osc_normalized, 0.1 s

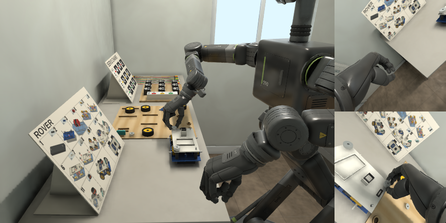R 416 -155 83, 0 0 -100, 100 7 0, 13, tips 12 33 123, 23 64 125, 6 58 124, -10 43 56, -22 41 51. L 429 381 152, 0 0 -100, -91 42 0, 5, tips 15 -37 124, 24 -56 125, 6 -57 125, -10 -40 66, -22 -39 60. Base. Camera 641 809 551, -18 -91 -38, -98 20 0

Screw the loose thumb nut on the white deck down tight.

[-0.002, 0.000, 0.001, 0.000, 0.000, 0.000, 0.71, -0.004, -0.015, 0.002, 0.001, 0.012, 0.001, 0.000, 0.009, 0.002, 0.000, 0.000, 0.000, 0.000, 0.000, 0.000, -0.001, 0.003, -0.001, 0.000, 0.000, 0.000, 0.89, 0.000, 0.000, 0.000, 0.000, 0.000, 0.000, 0.000, 0.000, 0.000, 0.000, 0.000, 0.000, 0.000, 0.000, 0.000, 0.000, 0.000, 0.000]
